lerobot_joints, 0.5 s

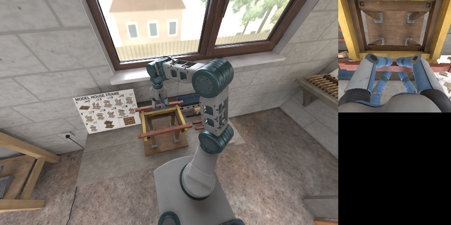R joints 42 -73 15 99 0 66 -14, 510 81 274, 0 0 -100, 71 71 0, 28, tips 0 -21 156, 20 0 156, 0 26 156, -24 0 157. Torso joints 581. Base. Head -14 52. Camera 13 144 826, 60 -15 -78, -25 -97 0
{"j1.pos": 42.1, "j2.pos": -72.6, "j3.pos": 14.8, "j4.pos": 98.8, "j5.pos": -0.1, "j6.pos": 66.4, "j7.pos": -14.5, "grip.pos": 17, "thumb_x.pos": 0.0, "thumb_y.pos": -20.6, "thumb_z.pos": 156.2, "index_x.pos": 19.9, "index_y.pos": 0.0, "index_z.pos": 156.2, "middle_x.pos": 0.0, "middle_y.pos": 26.0, "middle_z.pos": 155.7, "ring_x.pos": -23.7, "ring_y.pos": 0.0, "ring_z.pos": 156.5, "t1.pos": 580.9, "forward.pos": 0.0, "left.pos": 0.0, "turn_left.pos": 0.0, "pan.pos": -14.4, "tilt.pos": 51.7}

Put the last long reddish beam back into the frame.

{"j1.pos": 42.5, "j2.pos": -73.0, "j3.pos": 14.9, "j4.pos": 99.8, "j5.pos": -0.1, "j6.pos": 65.3, "j7.pos": -15.5, "grip.pos": 8, "thumb_x.pos": 0.0, "thumb_y.pos": -13.4, "thumb_z.pos": 153.1, "index_x.pos": 11.9, "index_y.pos": -3.0, "index_z.pos": 153.2, "middle_x.pos": -1.0, "middle_y.pos": 19.0, "middle_z.pos": 152.8, "ring_x.pos": -9.7, "ring_y.pos": -3.0, "ring_z.pos": 150.5, "t1.pos": 581.0, "forward.pos": 0.1, "left.pos": 0.0, "turn_left.pos": 0.0, "pan.pos": -14.5, "tilt.pos": 51.6}
